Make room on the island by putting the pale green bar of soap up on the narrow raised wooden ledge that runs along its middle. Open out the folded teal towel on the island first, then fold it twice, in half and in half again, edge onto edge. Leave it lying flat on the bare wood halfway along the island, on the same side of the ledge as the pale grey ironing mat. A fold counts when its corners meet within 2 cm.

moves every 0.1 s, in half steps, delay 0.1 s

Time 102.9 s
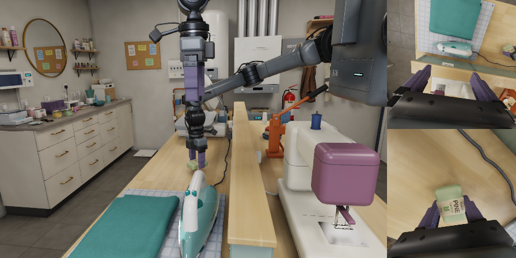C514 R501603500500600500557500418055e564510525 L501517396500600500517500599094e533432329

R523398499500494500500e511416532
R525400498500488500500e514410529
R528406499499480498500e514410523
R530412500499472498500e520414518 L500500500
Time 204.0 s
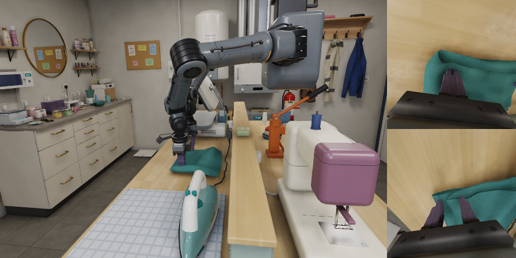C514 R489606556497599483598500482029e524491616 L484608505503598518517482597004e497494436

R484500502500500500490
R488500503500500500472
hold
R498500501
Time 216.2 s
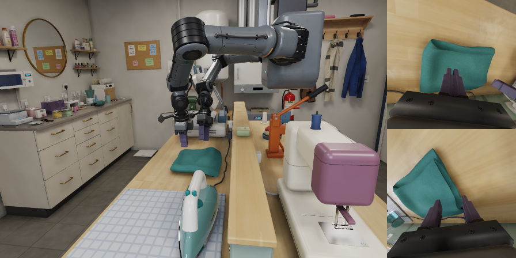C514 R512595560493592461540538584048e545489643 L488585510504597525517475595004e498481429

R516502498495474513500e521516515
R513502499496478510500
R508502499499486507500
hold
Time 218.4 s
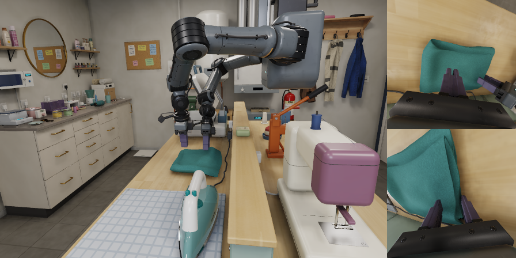C514 R513607552493590456515544588046e542500639 L488585510504597525517475595004e498481429

R499498492
hold
hold
hold
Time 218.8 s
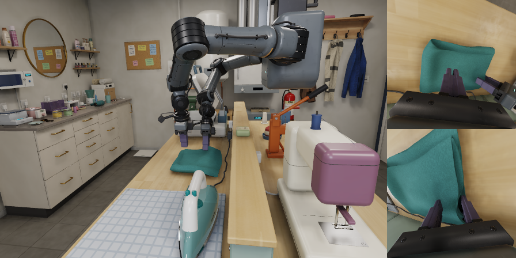C514 R513606550493590457515544588046e541501637 L488585510504597525517475595004e498481429

hold
R500500500500500500487
R501500502500500500481
R502500504
R502502506500500500476
hold
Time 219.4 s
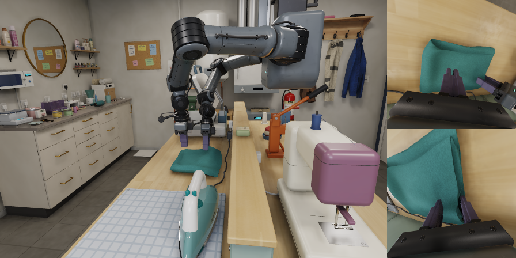C514 R513606551493590457516544588035e541501638 L488585510504597525517475595004e498481429

R502502504500500500490
R500502504
R500500504500500500494
R500500504
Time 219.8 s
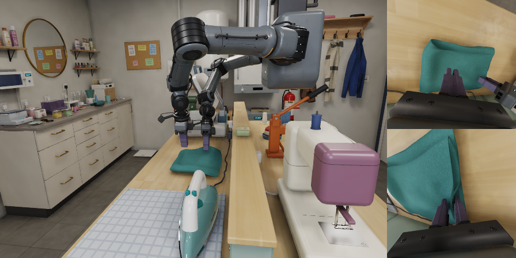C514 R513607551493590456515544588013e542501638 L488585510504597525517475595004e498481429

R502500504500500500496
R502498504
R502498504500500500497e497492499
R500498504
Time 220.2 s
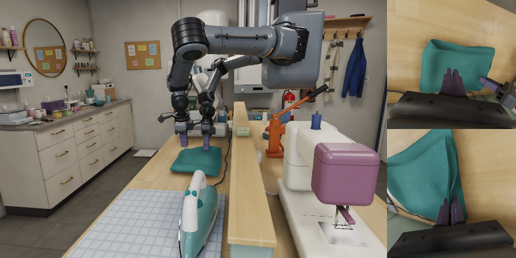C514 R514607552493590456515544588007e543500639 L488585510504597525517475595004e498481429

R499496503
R501496502
R501496502
R500496500
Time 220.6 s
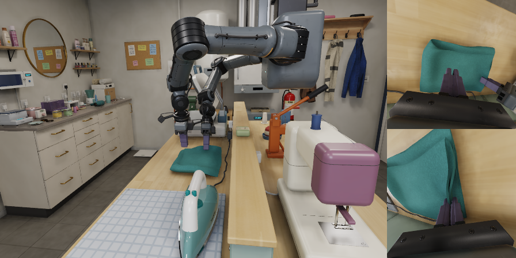C514 R514606553493590456515544588007e542499639 L488585510504597525517475595004e498481429

R500496500
R500496500
hold
hold
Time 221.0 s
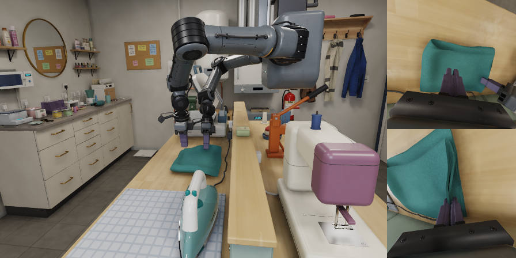C514 R514605553493590456515544588006e543498639 L488585510504597525517475595004e498481429

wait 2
R497482499
R497464499
R497458499
R498460496
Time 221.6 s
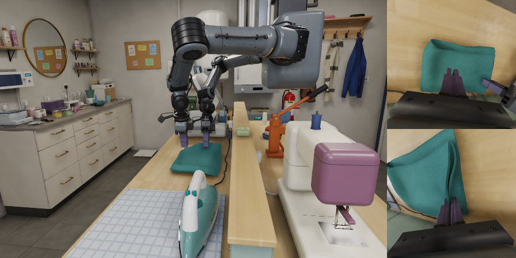C514 R513601553493590456515544588006e543496640 L488585510504597525517475595004e498481429

R498462496
R497464497501502502500
R499478498
hold
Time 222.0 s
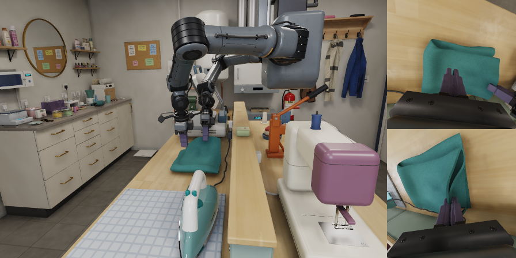C514 R513593552492590457516544588006e544492642 L488585510504597525517475595004e498481429

hold
hold
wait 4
R499492498508498499500
R496484495517498495500
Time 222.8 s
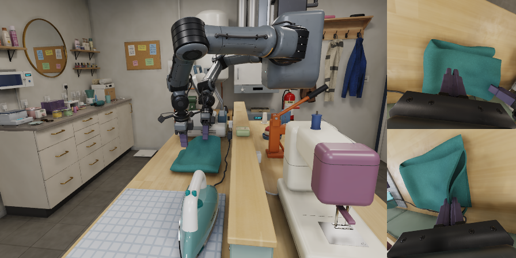C514 R513592552492590457516544588006e544491642 L488585510504597525517475595004e498481429

R494476490526500494500
R494474490530500494500e438456428
R494472490534500495500
R492474490536500494500
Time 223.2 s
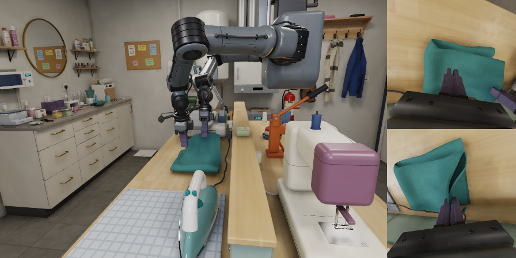C514 R512587550496596473516527595006e534484631 L488585510504597525517475595004e498481429

R492476490534498495500
R490478491534498495500
R489480494534500495500
R490482491533500495500
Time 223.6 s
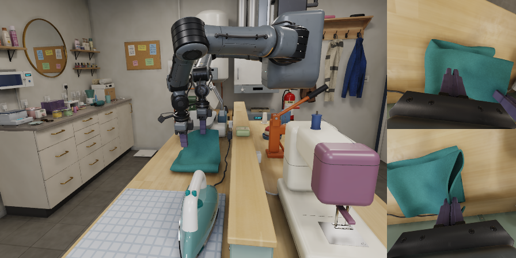C514 R510582548500600499516501599006e522477612 L488585510504597525517475595004e498481429

R491484493526500496500e481474417
R494488496520500496500e489476435
R496494500513500499500e495486466
hold
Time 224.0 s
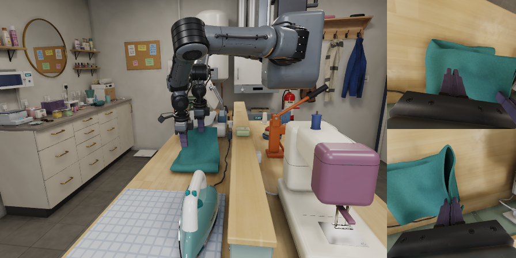C514 R508579547504598519516481597006e517472595 L488585510504597525517475595004e498481429

hold
hold
hold
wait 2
R501496497492500501500
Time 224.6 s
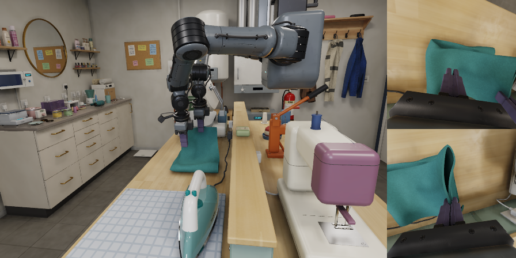C514 R508578547504598520516479596006e517471593 L488585510504597525517475595004e498481429

R500490494481500501500
R498486494471500503500
R496484491466500505500
R498484490466502505500
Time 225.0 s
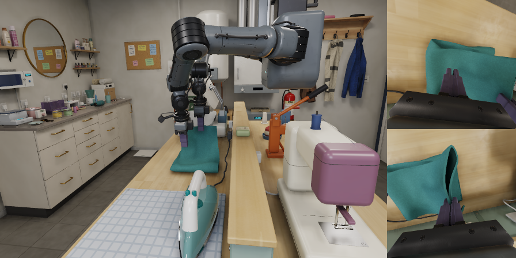C514 R507576546501600504517496599006e521471608 L487585510504597525517475595004e498481429

R497482488464502506500
R498484490464500506500
R499484492464500506500
R498486490463500504500e548522580
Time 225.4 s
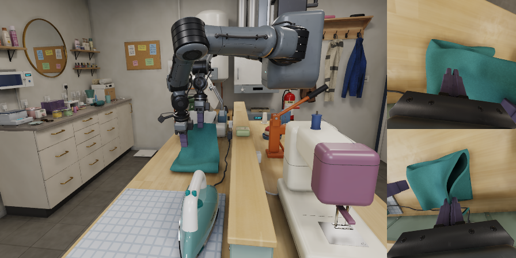C514 R507573543496597478517523596006e530475626 L488585510504597525517475595004e498481429

R499488492463500504500e550526570
R498488494464500506500
R500488494464500506500
R500486494464500506500
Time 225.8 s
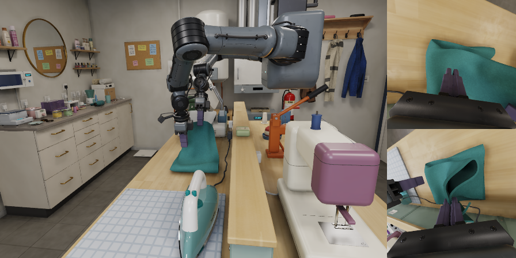C514 R507570542493589455515545588006e538480637 L488585510504597525517475595004e498481429

R500488494466500505500
R498490496469500504500
R497492499477500503500
R497496499488500503500
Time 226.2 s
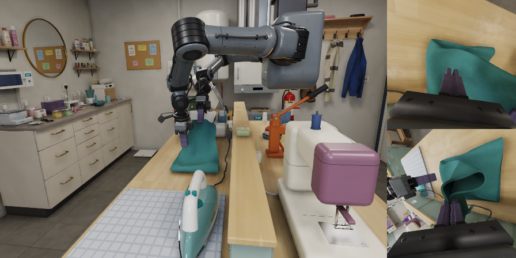C514 R506567541489575434513566574006e549487647 L488585510504597525517475595004e498481429

hold
R500500500498500501500
hold
hold
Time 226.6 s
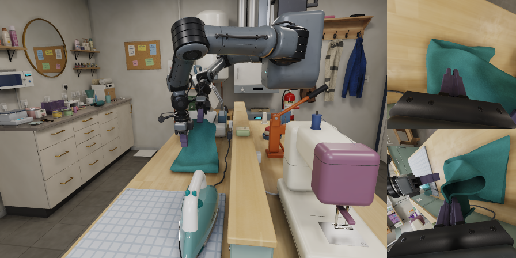C514 R506567540488571431512570570006e552489648 L488585510504597525517475595004e498481429

hold
hold
R499500498506498493500 L498500496
R500500496514496486500 L499500492
R498500494518494480500 L497500486
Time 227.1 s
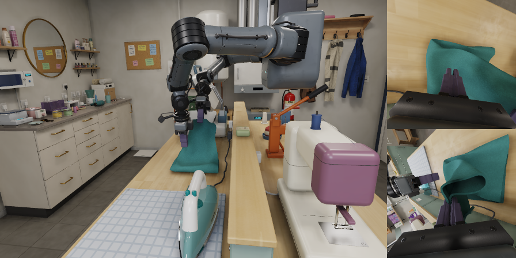C514 R506567540490572432513569571006e550488647 L488585510504597525517475595004e498481429

R498502496522492476500e444462452 L498500486502500499500
R498500496527490476500 L498500486
R498500496527492476500 L496500484
R498500496527492476500 L498500484
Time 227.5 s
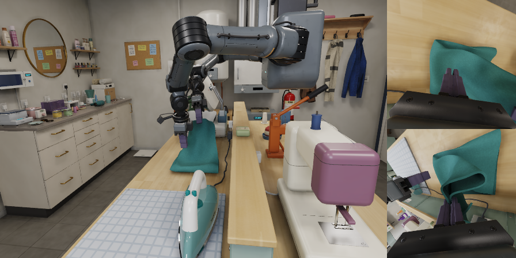C514 R506567539507583444519554582006e539481637 L487585506505597526516474595004e499481426

R499498498528492478500 L498500484
R498498496529492482500 L498500484
R498500496532492483500 L498500486
R500500496533494486500 L499500487
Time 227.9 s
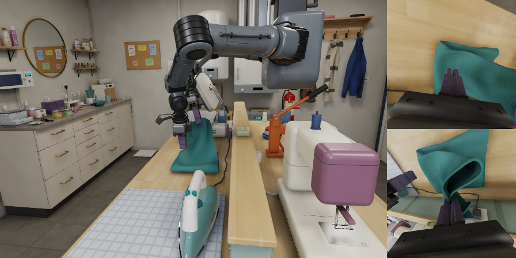C514 R506567539526590466521529593006e525473618 L486585503505597526516474595004e501481422

R499500498535494490500 L497500488
R499500498534494495500 L497500488
R498498496533494495500 L498500490
R499498498528494495500 L499500492
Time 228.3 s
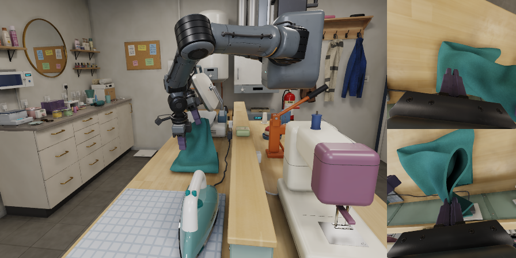C514 R505567538533594488519506598006e520469604 L486585500505597526516474595004e502481421

R499500498521496498500 L500500494
R500500500511498500500
hold
R501500502502500499500
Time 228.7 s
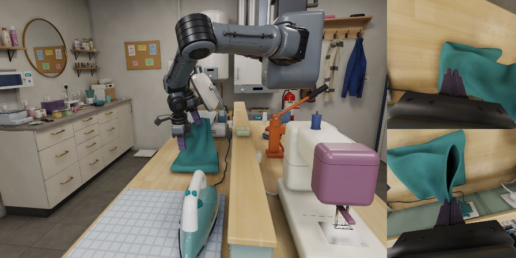C514 R505567537535594503516491598006e518467591 L486585499505597526516474595004e502481420

hold
R499500498
hold
R500500500501498502500
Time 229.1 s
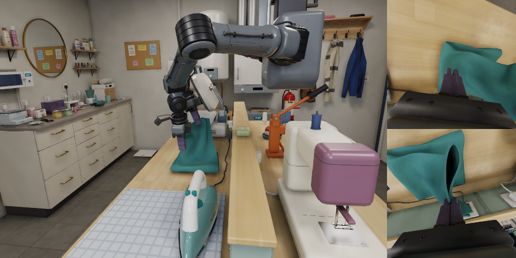C514 R505567538535593504516490598006e518467591 L486585499505597526516474595004e502481420

R501502502500498511500
R501504502501500519500
R502504506502500525500
R502504504501498530500e508482519
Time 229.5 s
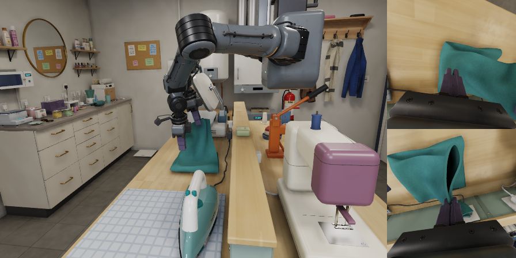C514 R505568538526597505516491598006e518466593 L486585499505597526516474595004e502481420

R502504504502498532500
R502506506502498532500
R502506506502498532500
R500506506500500532500
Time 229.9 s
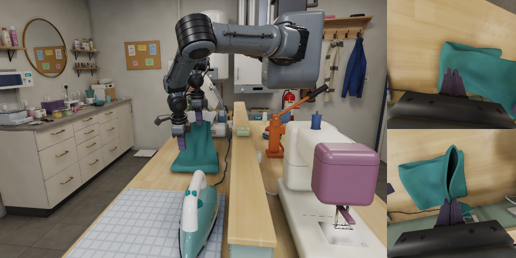C514 R506569539502600506517493598006e520463597 L486585499505597526516474595004e502480420

R501510508500500532500
R504512509500498532500
R504512509500498532500
R504512509501500528500
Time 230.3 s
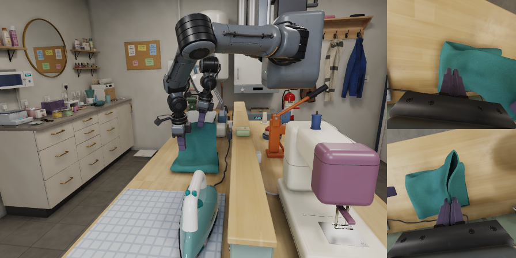C514 R506571541477597507517497598006e520462597 L486585499505597526516474595004e502480420

R503510507500500522500
R502506506499500513500
R502502504500500506500
Re500494494
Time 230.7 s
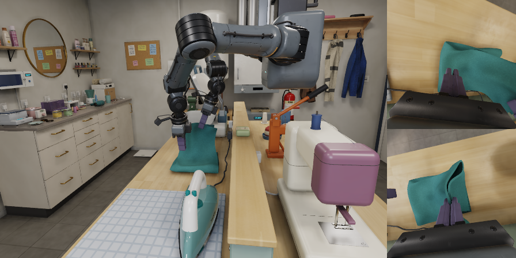C514 R507573542464593507517500598006e519463595 L486585499505597526516474595004e502480420

hold
hold
hold
hold
